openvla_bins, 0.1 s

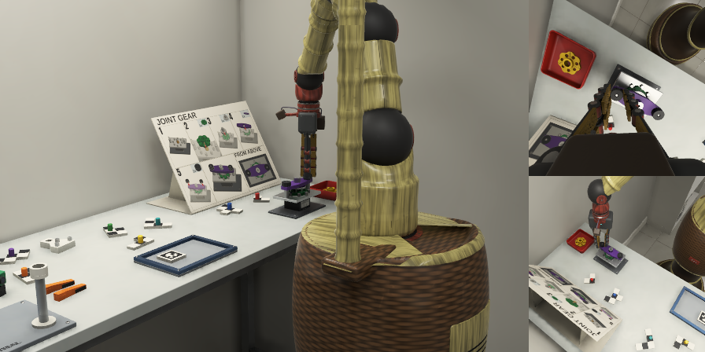R 127 -14 2035, 0 97 25, -15 25 -96, 24. Camera 599, -1 -97 -25

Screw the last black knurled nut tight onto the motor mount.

128 128 128 128 169 139 26
